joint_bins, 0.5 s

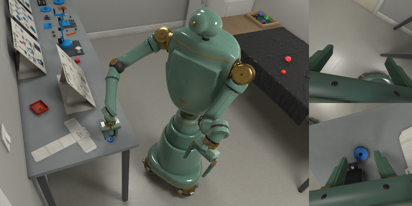R joints 59 36 -78 73 90 -86 4, 501 -255 42, 0 0 -100, 86 -51 0, 55. L joints 34 -11 19 116 65 -159 36, 504 272 263, 46 -12 -88, -25 -97 0, 110. Torso joints 383. Base. Camera 1190 431 1280, -61 -37 -70, -58 81 9

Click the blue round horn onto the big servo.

124 124 128 119 123 135 121 128 128 128 128 128 128 128 128 255 128 128 128 128
